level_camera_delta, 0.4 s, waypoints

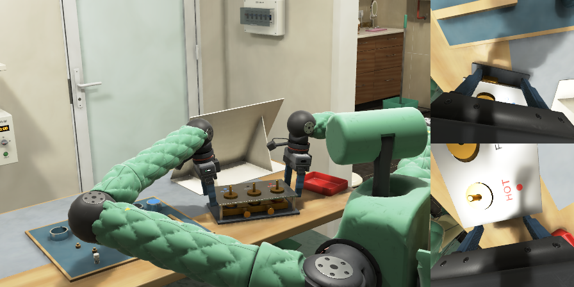R 224 678 1728, -13 99 -3, -23 0 97, 85. L -38 675 1666, 12 99 3, -23 0 97, 84. Camera 737, -1 29 96, 100 3 0

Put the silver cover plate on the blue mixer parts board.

R498495500500500501500 L504495501500500499500
